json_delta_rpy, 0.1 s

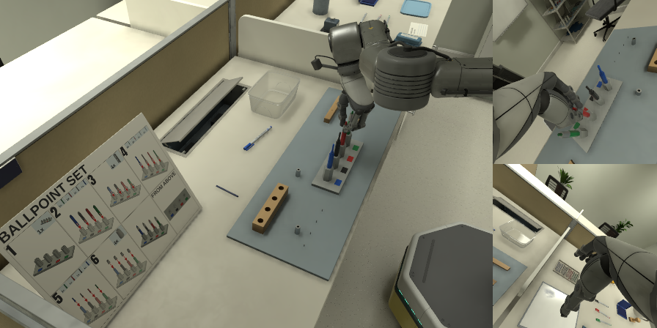R 604 -319 417, 0 0 -100, 100 0 0, 104, tips 9 -10 133, 25 112 135, 7 113 135, -11 113 131. L 571 169 135, 13 -8 -99, 86 -49 15, 3, tips 17 -40 134, 26 -62 136, 6 -57 134, -11 -47 60. Base. Camera 394 1125 865, 33 -65 -69, -89 -46 1

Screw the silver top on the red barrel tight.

{"left": {"grip": 0.00, "thumb": {"thumb_x": 0.9, "thumb_y": 2.4, "thumb_z": 0.3}, "index": {"index_x": 1.0, "index_y": -2.9, "index_z": 0.0}, "middle": {"middle_x": -0.9, "middle_y": 0.4, "middle_z": -1.1}}}
